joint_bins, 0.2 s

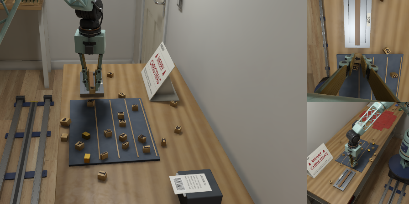R joints -12 43 84 -1 51 -20, 895 181 85, 2 -1 -100, 54 -84 2, 24. Torso joints 6. Base. Camera -185 -690 820, 77 40 -51, 50 -86 7

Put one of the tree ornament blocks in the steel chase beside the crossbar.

127 145 91 133 154 110 21 128 128 128 128
